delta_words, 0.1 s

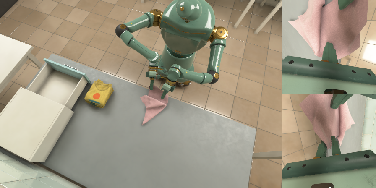R 56 1046 490, -8 60 -80, -10 -80 -59, 15. L 132 1043 418, -31 82 -48, 47 57 67, 0. Base. Camera 1060, -2 92 39, 100 2 0

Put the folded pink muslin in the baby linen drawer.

R left 1 L down 3 tipaway 0 B500500500
